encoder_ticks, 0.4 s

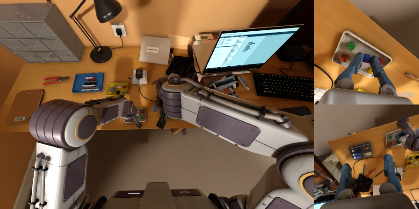R joints 147 -1 47 98 38 -51 11, 366 -38 875, 0 0 -100, 0 100 0, 72. L joints 125 -9 11 102 4 -22 32, 388 133 670, 0 -1 -100, -34 94 -1, 14. Torso joints 455. Base. Camera 216 -1 1312, 36 -1 -93, -2 -100 0
3723,2038,2583,3165,2481,1467,2172,72,3468,1944,2173,3213,2091,1799,2416,14,455,0,0,2048

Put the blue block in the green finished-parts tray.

3723,2038,2583,3165,2481,1467,2172,72,3598,1966,2186,3271,2086,1729,2403,5,455,0,0,2048
